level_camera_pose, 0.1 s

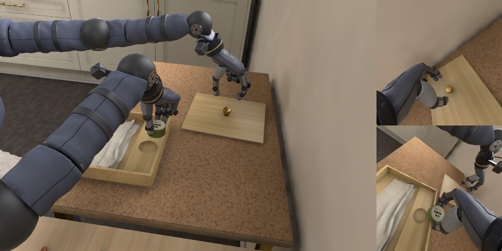R -60 459 604, 0 100 0, 35 0 94, 40, tips 14 17 124, 24 73 125, 6 73 126, -10 43 56, -22 42 51. L 143 469 784, 0 100 0, -99 0 14, 52, tips 15 -14 125, 24 -81 125, 6 -81 125, -10 -41 66, -21 -39 60. Base. Camera 557, 3 61 80, 100 -5 0
R485615401500600500535500594040t500500500i500500500m500500500r500500500l500500500 L536617446500600500401500514052t500500500i500500500m500500500r500500500l500500500 B500500500

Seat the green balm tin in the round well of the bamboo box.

R483617401499600500534500594026t501518496i499491499m500491497 Ll500500501
